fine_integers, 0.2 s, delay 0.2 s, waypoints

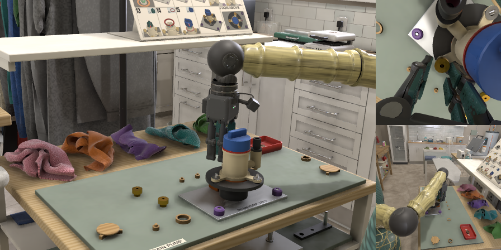R 678 -253 107, 0 0 -100, -29 96 0, 32. Camera -42 660 533, 64 -71 -30, -73 -68 3
67786,-25323,10717,-4543,31079,1,3153

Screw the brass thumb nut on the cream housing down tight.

67807,-25646,10706,-1239,31352,15,1556
